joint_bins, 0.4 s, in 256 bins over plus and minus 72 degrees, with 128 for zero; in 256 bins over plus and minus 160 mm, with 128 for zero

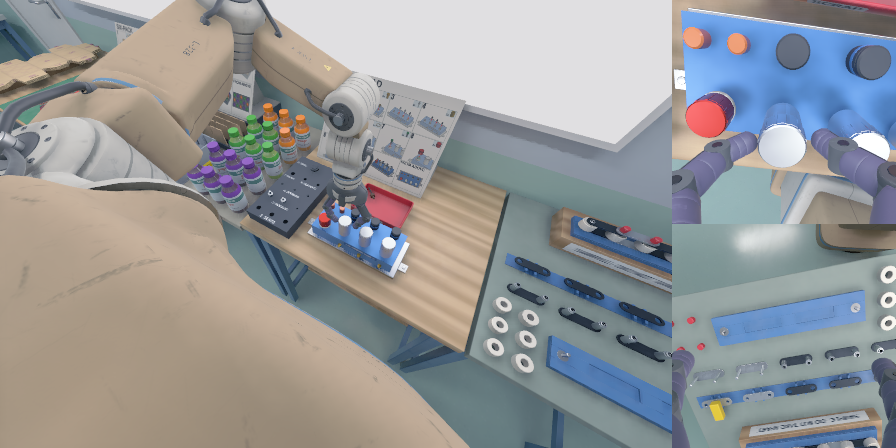R joints 132 3 137 76 52 52 102, 452 -433 275, 0 0 -100, 0 100 0, 126, tips 0 -74 146, 0 74 147. L joints 102 39 -121 114 -65 -2 -85, 342 282 70, 0 0 -100, 39 -92 0, 39, tips 0 28 145, 0 -27 146. Torso joints 605. Base. Head 44 55. Camera 69 50 574, 41 40 -82, 70 -72 0

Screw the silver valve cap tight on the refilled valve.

128 128 128 128 128 128 128 255 128 128 128 128 128 128 123 130 136 127 122 126 200 78 128 128 128 128 128 128 128 128 128 128 128 128
